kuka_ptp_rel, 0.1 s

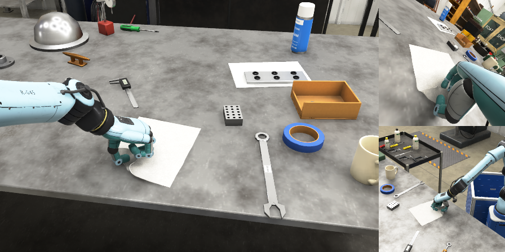R joints 53 10 7 102 -44 39 73, 591 -573 898, -1 -3 -100, -10 -99 3, 10, tips 20 35 127, 21 74 130, 7 52 88, -12 48 79, -26 47 71. Camera -60 -275 1500, 66 -48 -58, -59 -81 0

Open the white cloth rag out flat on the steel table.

PTP_REL {A1 -0.10, A2 -0.07, A3 0.03, A4 0.07, A5 -0.05, A6 0.04, A7 0.12}
GRIP(6.1)
SET_thumb({thumb_x -0.2, thumb_y 1.1, thumb_z 0.0})
SET_index({index_x 0.0, index_y -1.4, index_z 0.1})
